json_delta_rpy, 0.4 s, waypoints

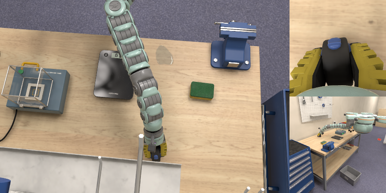R 776 -313 959, 53 -36 -77, -55 -83 0, 29. Camera 846 -388 1994, -25 17 -95, 64 77 -3

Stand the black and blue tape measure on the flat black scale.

{"arm": {"position": {"x": -15.3, "y": 5.1, "z": 38.6}, "rotation": {"roll": 0.0, "pitch": 0.0, "yaw": -0.1}, "grip": 0.07}}
